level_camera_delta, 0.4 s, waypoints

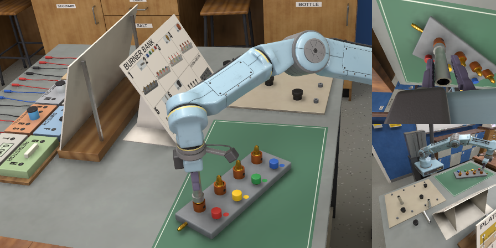R -60 748 957, 0 100 0, -4 0 100, 31. Base. Camera 860, -6 52 85, 99 11 0

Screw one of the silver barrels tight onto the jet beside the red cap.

R506499501500448500500
